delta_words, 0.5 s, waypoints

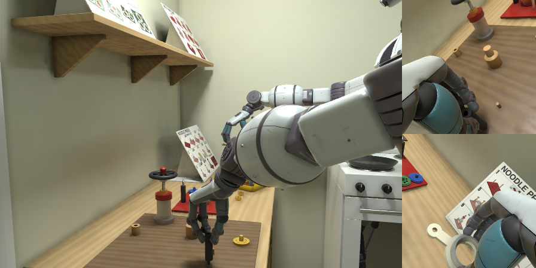R 186 252 1766, 0 100 0, -98 0 -19, 54, tips 21 19 153, 33 92 154, 9 96 155. L 19 368 835, 1 100 0, 78 0 -63, 9, tips 21 -42 153, 34 -70 154, 9 -72 154. Base. Camera 457, 0 12 99, 100 1 0

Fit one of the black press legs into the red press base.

R up 1 close 15t501518497i499492499m500489497 L up 14 near 1 close 9t501487496i498506498m499507497 B500500500
